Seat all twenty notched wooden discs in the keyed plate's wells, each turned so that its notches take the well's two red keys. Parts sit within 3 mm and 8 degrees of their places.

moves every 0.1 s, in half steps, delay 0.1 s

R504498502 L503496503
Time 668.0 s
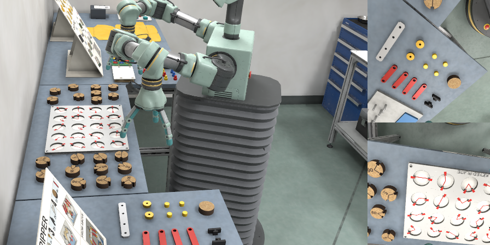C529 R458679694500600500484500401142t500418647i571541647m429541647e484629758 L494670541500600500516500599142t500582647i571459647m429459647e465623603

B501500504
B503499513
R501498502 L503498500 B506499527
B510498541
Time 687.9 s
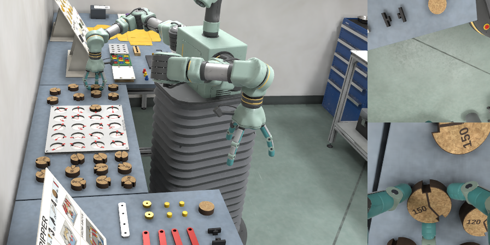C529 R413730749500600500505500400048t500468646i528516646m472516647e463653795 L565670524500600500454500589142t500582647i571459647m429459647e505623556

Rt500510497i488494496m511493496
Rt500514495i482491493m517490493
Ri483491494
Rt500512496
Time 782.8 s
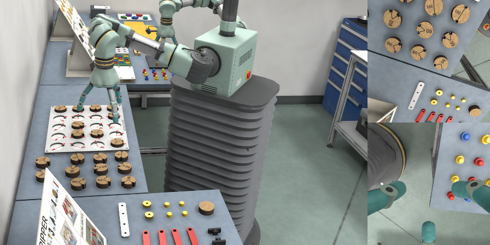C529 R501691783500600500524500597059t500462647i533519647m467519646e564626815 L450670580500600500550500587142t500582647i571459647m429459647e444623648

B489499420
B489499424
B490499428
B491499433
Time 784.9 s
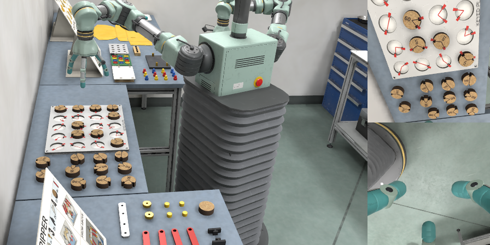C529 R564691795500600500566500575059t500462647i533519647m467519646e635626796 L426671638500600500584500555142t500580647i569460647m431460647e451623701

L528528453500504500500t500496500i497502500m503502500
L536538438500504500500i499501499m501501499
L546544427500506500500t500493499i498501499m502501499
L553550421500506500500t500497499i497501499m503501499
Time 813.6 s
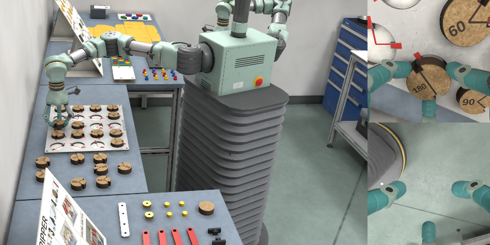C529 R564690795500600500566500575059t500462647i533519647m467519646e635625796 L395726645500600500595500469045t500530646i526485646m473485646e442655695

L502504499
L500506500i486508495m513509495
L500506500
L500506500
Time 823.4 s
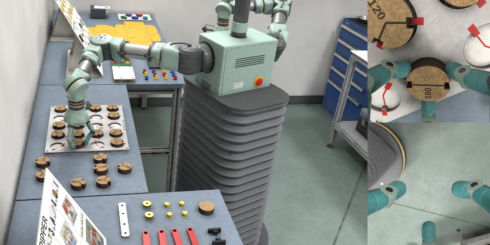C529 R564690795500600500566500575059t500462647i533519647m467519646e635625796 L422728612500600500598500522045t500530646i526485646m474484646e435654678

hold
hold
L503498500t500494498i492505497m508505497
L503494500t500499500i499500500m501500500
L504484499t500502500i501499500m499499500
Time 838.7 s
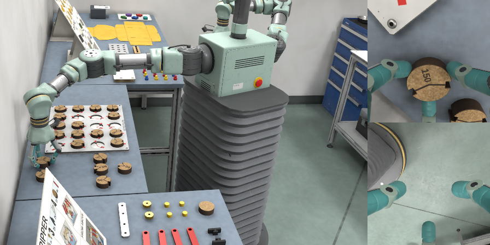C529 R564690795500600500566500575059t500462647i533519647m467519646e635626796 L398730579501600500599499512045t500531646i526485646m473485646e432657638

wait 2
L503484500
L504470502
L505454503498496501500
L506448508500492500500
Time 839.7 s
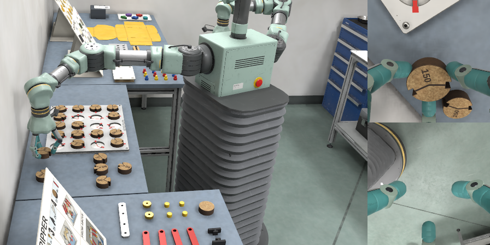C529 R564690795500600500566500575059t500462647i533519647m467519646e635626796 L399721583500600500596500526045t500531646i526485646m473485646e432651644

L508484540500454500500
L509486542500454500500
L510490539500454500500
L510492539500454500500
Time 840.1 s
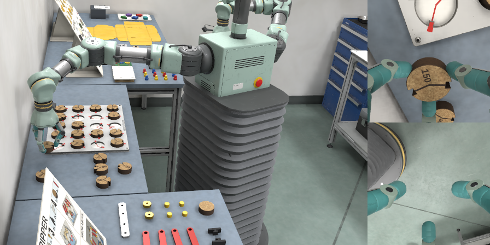C529 R564690795500600500566500575059t500462647i533519647m467519646e635626796 L400719590500600500586500550045t500531646i526485646m473485646e431648651

L510496536500454500500
L508498538500454500500
L510500539500452500500
L510498539500452500500
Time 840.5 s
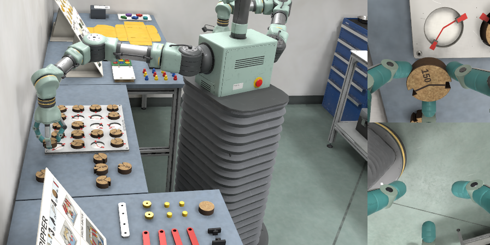C529 R564690795500600500566500575059t500462647i533519647m467519646e635626796 L401719596500600500570500571045t500531646i526485646m473485646e431647657

L511500541500454500500
L511502538500454500500
L511504541500456500500
L510504539500456500500
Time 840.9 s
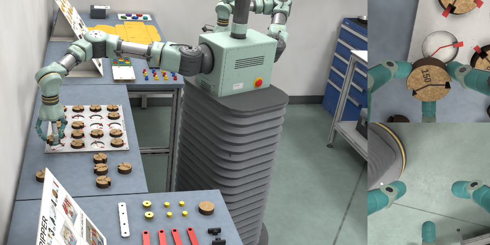C529 R564690795500600500566500575059t500462647i533519647m467519646e635626796 L402720602500600500549500587045t500531646i526485646m473485646e432645663

L509506535501462502500
L508508528501466502500
L507518518500476500500
L505528509500486500500
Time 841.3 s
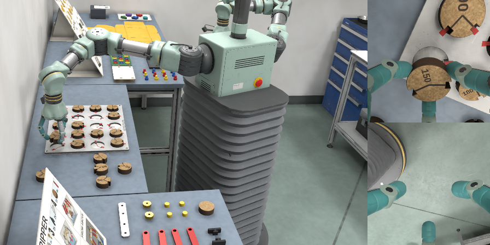C529 R564690795500600500566500575059t500462647i533519647m467519646e635626796 L403722607500600500530500595045t500531646i526485646m473485646e433645668

L505528503500494500500
L503522500
L502512499
hold
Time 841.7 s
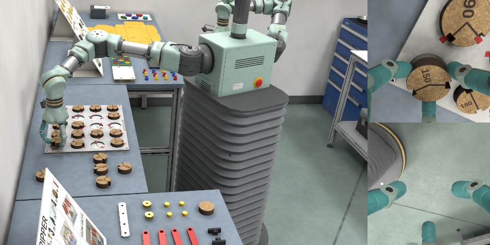C529 R564690795500600500566500575059t500462647i533519647m467519646e635626796 L403726608500600500528500596045t500531646i526485646m473485646e433648668

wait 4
L504498499
L503500497
L503502497
L502502499t500489496i486509495m514509495
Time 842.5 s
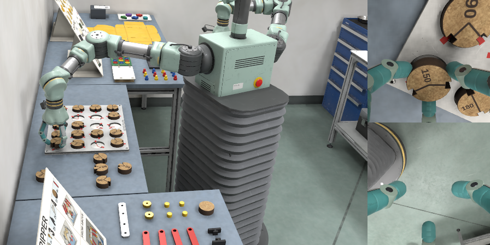C529 R564690795500600500566500575059t500462647i533519647m467519646e635626796 L403727608500600500528500596045t500531646i526485646m473485646e433648667

L502504499
L503504500
L504506499
L503504497
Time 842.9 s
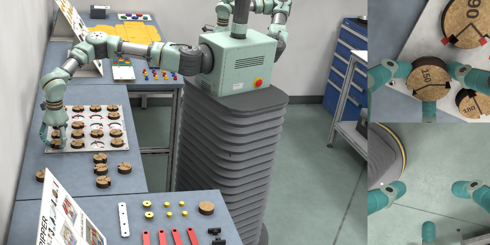C529 R564690795500600500566500575059t500462647i533519647m467519646e635626796 L403728608500600500528500596045t500531646i526486646m473485646e433649667

hold
L502500499
hold
hold
L503498500t500494498i493504498m507504498
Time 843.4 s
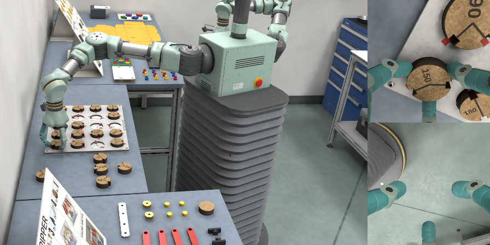C529 R564690795500600500566500575059t500462647i533519647m467519646e635626796 L403729607500600500528500596045t500531646i527486646m473485646e433649667

L503494500t500499500i500500501m501500500
L502486499t500501500i501499500m499499500
L503474497t500503500i502499500m498499500
L502456493t500504500i503499500m497499500
L503444485500502500500t500505500i505497500m496498500
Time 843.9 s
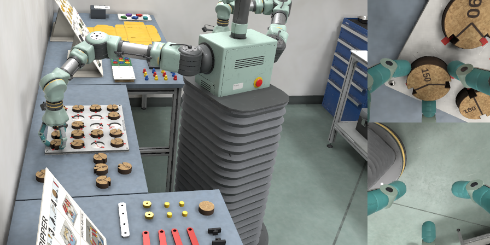C529 R564690795500600500566500575059t500462647i533519647m467519646e635626796 L403727607500600500528500596050t500534646i529485647m472484646e433647667

L502446459500508500500t500503500i504497500
L502460428500514500500m497498500
L502474401500518500500t500501500
L502484385500520500500i500499500
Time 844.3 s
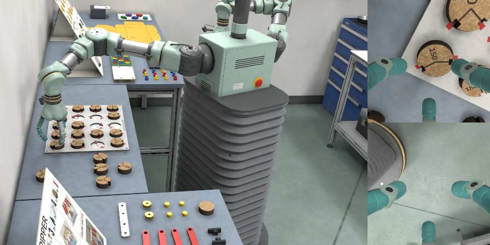C529 R564691795500600500566500575059t500462647i533519647m467519646e635626796 L403719600500600500532500595058t500537646i533482647m468482646e432644659

L505490380500522500500
L508496377500522500500
L511502380500522500500
L511508383500522503500
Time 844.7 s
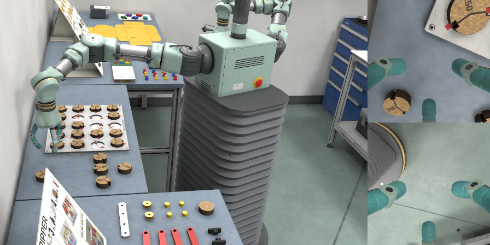C529 R564690795500600500566500575059t500462647i533519647m467519646e635626796 L403718581501600500543500590059t500538646i533481647m467482646e432646640

L510510394500520503500
L509512408500518503500
L507516428500514500500
L506520448
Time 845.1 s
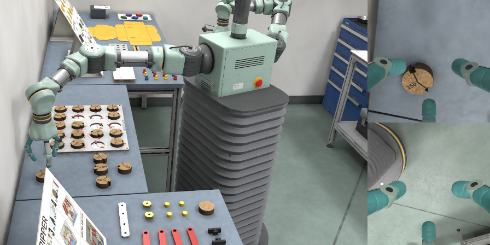C529 R564690795500600500566500575059t500462647i533519647m467519646e635626796 L405720564500600500553500585059t500538646i533481647m467482646e435649624

L504522471498506501500
L502520487
L503512497
L504504499500500500500
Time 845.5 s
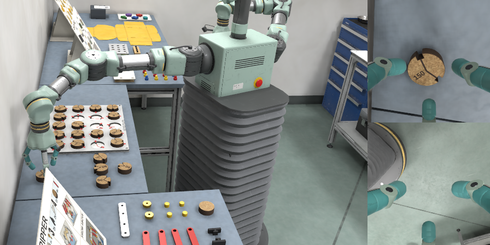C529 R564690795500600500566500575059t500462647i533519647m467519646e635626796 L405724559500600500556500583059t500538646i533481647m467481646e437651620

hold
hold
hold
L502498499
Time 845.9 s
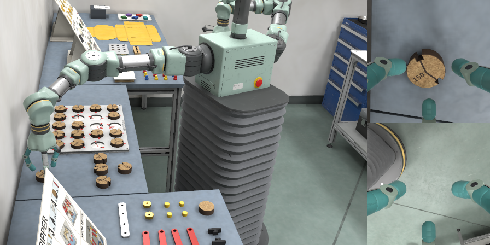C529 R564690795500600500566500575059t500462647i533519647m467519646e635626796 L405725559500600500556500583059t500538646i533481647m467481646e437652619

hold
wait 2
L500502500
L496506501
L496514501
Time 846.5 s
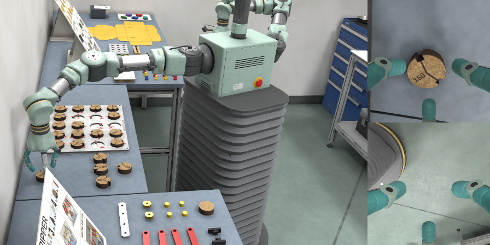C529 R564690795500600500566500575059t500462647i533519647m467519646e635626796 L405726559500600500556500583059t500538646i533481647m467481646e437652619

L497518500
L500518500
L501516502
L501510502
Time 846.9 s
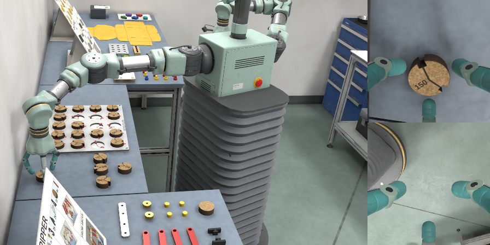C529 R564690795500600500566500575059t500462647i533519647m467519646e635626796 L404729559500600500556500583059t500538646i533481647m467481646e438653618

L501506502
hold
hold
hold
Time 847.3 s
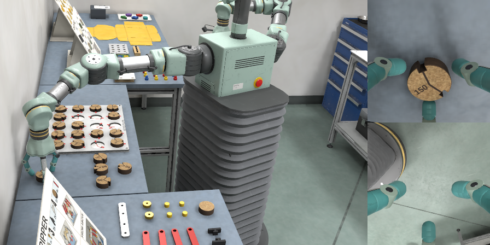C529 R564690795500600500566500575059t500462647i533519647m467519646e635626796 L404730559500600500556500583059t500538646i533481647m467481646e438654618

Lt500497500i496502500m504502500
Lt500489500i490506500m510506500
Li490506500m510506500
Lt500499500i498501499m502501499
Lt500497498i493504497m507503497
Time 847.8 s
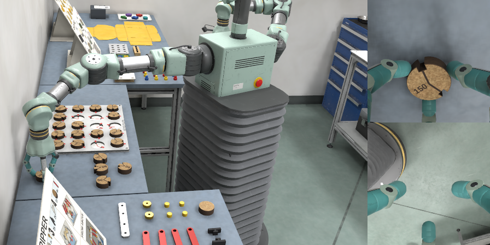C529 R564690795500600500566500575059t500462647i533519647m467519646e635626796 L404730559500600500556500583047t500532647i527484647m472484647e438654618

Lt500491496i487508494m513507494
Lt500488496i484509494m516509494
hold
Li485508494
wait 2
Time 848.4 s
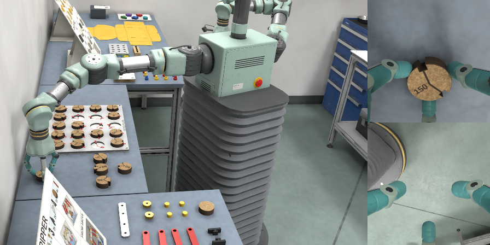C529 R564690795500600500566500575059t500462647i533519647m467519646e635626796 L404730559500600500556500583045t500531646i526485646m474485646e438654618

L503484497
L503472497
L507456502
L514448514500502500500
L532450538500506500500
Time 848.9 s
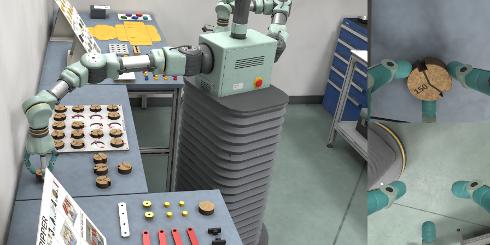C529 R564690795500600500566500575059t500462647i533519647m467519646e635626796 L404726559500600500556500583045t500531646i526485646m474485646e437652620

L550458562500510500500
L562472582500514500500
L566484593500516500500
L567490598500516500500
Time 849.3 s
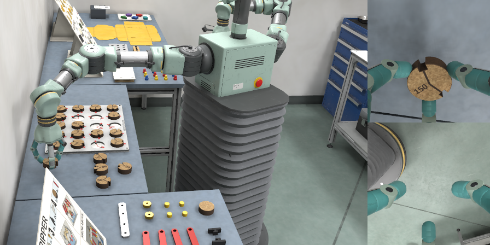C529 R564690795500600500566500575059t500462647i533519647m467519646e635626796 L411720569500600500561500579045t500531646i526485646m474485646e432648637

L568490602500516500500
L568490605502516499500
L568492608502518499500
L567496606502518499500m514509494
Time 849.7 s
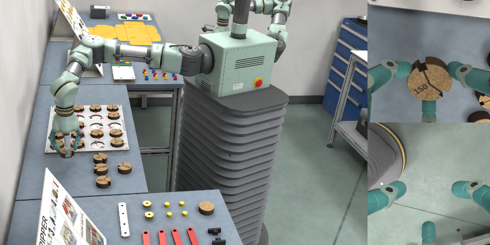C529 R564690795500600500566500575059t500462647i533519647m467519646e635626796 L422719586499600500568501573045t500531646i526485646m474485646e431646656

L567500603502518499500
L566502599500516497500
L562504594500514497500
L557510585502514499500
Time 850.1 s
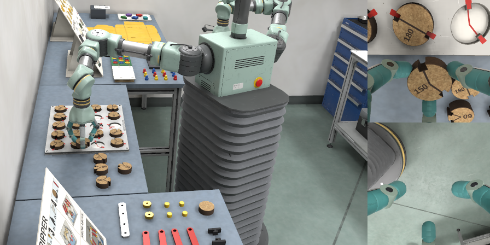C529 R564690795500600500566500575059t500462647i533519647m467519646e635626796 L432719603500600500575500566045t500531646i526485646m473486646e434646673

L548514572500512500500
L534524552
L520528533500504500500
L510528515502502499500
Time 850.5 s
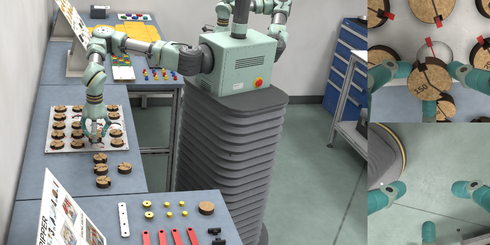C529 R564691795500600500566500575059t500462647i533519647m467519646e635626796 L439722615500600499579501561045t500531646i526485646m473486646e437648683

L505522503
L504514499
hold
hold
